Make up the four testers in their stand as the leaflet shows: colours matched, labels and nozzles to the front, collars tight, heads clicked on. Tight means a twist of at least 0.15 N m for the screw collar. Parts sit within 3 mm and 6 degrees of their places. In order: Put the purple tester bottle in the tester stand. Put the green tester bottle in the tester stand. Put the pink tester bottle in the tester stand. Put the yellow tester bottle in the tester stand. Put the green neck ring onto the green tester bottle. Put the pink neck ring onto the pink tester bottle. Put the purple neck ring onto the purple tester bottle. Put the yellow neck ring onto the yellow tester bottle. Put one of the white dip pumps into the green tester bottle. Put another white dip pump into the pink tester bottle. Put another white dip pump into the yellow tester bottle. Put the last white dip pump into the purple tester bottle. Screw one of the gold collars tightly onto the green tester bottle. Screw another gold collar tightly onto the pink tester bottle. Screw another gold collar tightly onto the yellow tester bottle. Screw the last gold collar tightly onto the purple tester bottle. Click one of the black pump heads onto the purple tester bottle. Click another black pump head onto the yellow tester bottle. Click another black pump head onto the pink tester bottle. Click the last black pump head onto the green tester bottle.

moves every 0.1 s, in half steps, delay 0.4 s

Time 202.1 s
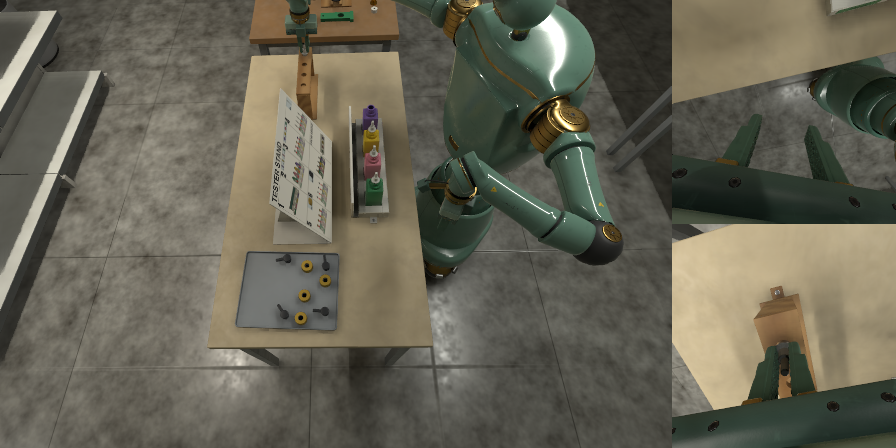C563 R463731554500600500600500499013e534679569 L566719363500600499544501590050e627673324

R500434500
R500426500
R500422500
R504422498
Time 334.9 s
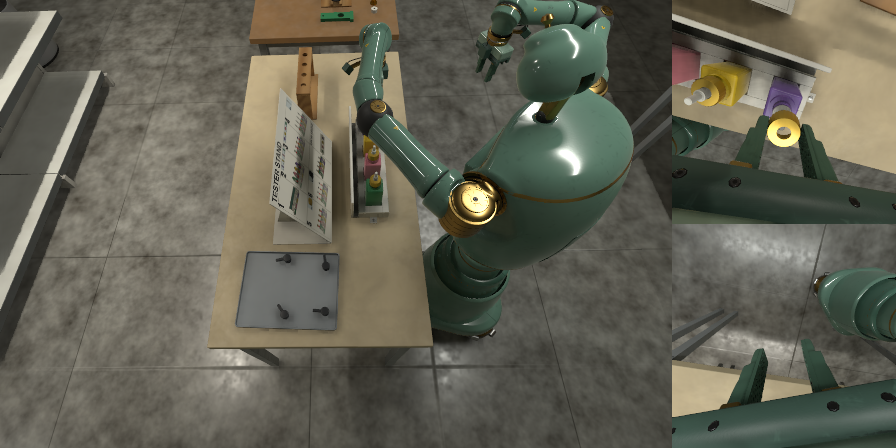C563 R616715495500600500540500408040e686676502 L523723481501600500493500600035e518670408

L498508500
L500504498
hold
hold
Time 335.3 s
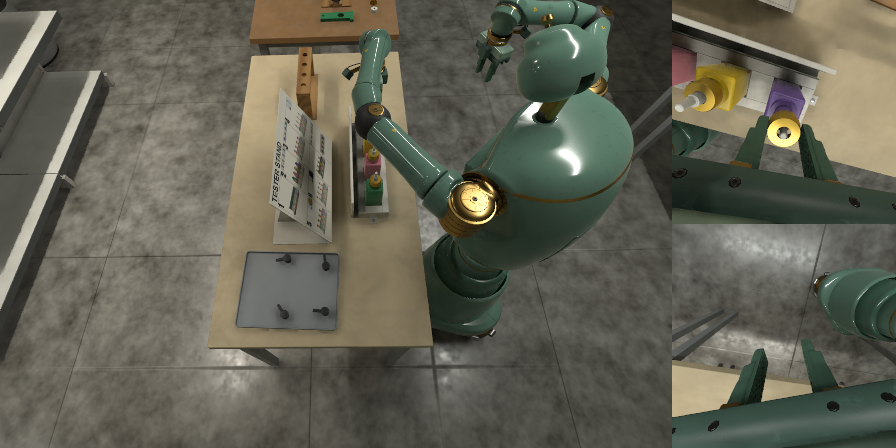C563 R616715495500600500540500408040e686676502 L523728480501600500493500600035e517672408

hold
hold
hold
hold
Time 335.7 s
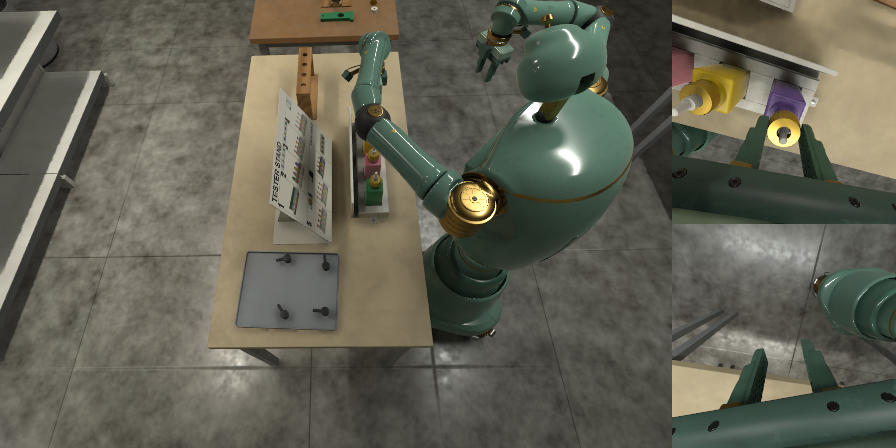C563 R616715495500600500540500408040e686676502 L523729480501600500493500600035e517673408

L502498498
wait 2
L502500500
hold
L502502500
L500506500
L500510500
L500510500
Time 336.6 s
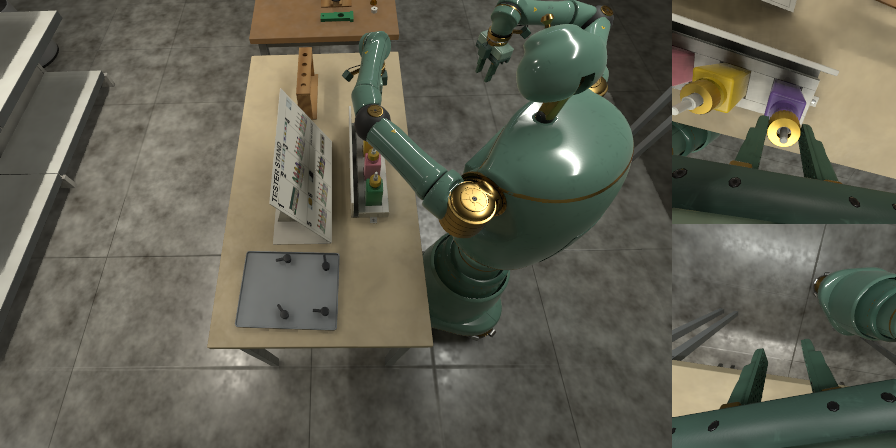C563 R616715495500600500540500408040e686676502 L523729480501600500493500600035e517673408

L500510500
L502508500
L502504498
L500502498
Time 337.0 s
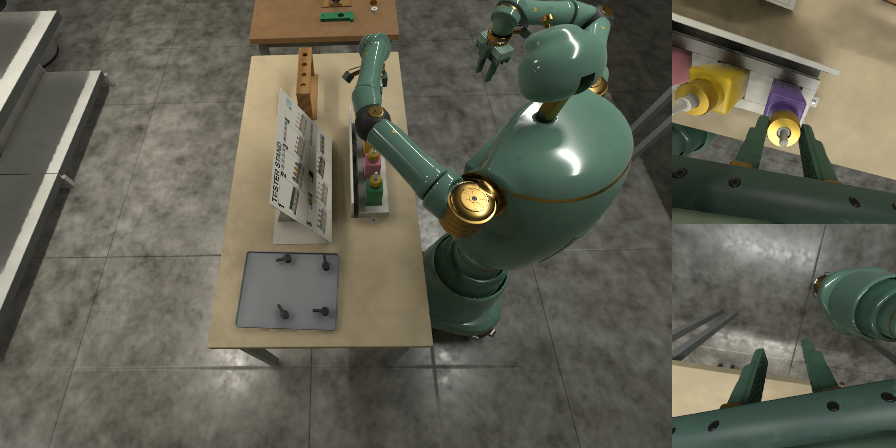C563 R616715495500600500540500408040e686676502 L523731481501600500493500600035e518674408

hold
hold
L500502500500514500500
L500502500500532500500
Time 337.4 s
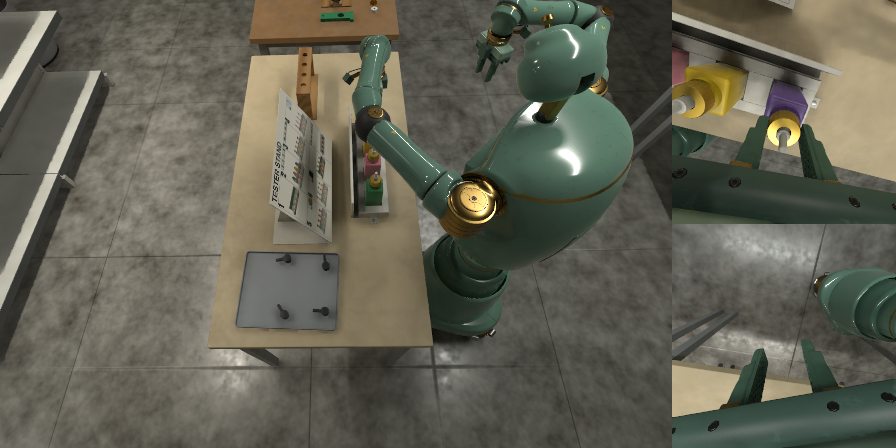C563 R616715495500600500540500408040e686676502 L523732481500600500493500600035e518675408

L500502500500560502500
L500502500500584500500
L500500498500596500500
L500500498502602500500
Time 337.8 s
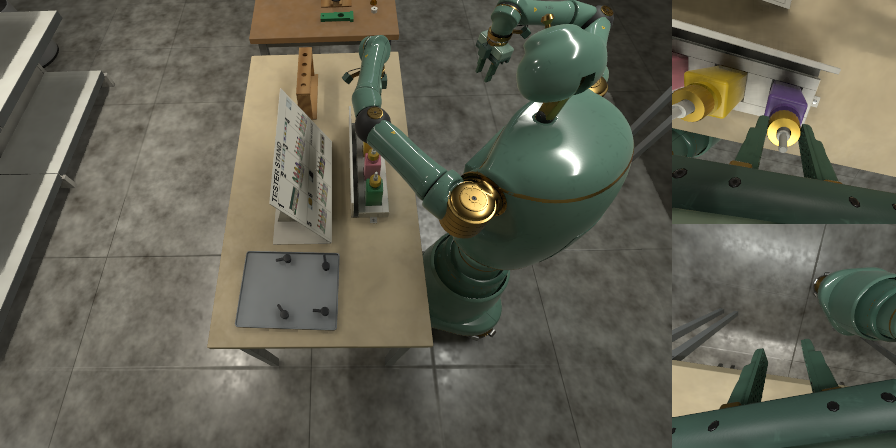C563 R616715495500600500540500408040e686676502 L523732481501600500500500600035e518675408

L502500498500604500500
L502500500500602500500
L502500500500602500500
L502500498500604500500
